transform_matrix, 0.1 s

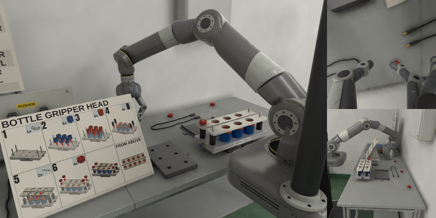R 708 213 89, 0 0 -100, 39 92 0, 44, tips 0 -35 176, 30 124 157, 0 33 179, -30 125 157. Base. Camera -268 625 524, 80 -48 -36, -53 -85 -4
matrix: -0.921 0.388 -0.003 0.708 0.388 0.921 0.000 0.213 0.003 -0.001 -1.000 0.089; gripper: 0.044; thumb: 0.000 -0.035 0.176; index: 0.030 0.124 0.157; middle: 0.000 0.033 0.179; ring: -0.030 0.125 0.157
base: 0.000 0.000 0.000

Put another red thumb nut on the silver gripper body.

matrix: -0.966 0.257 0.000 0.727 0.257 0.966 0.000 0.229 0.000 0.000 -1.000 0.078; ring: -0.030 0.124 0.157
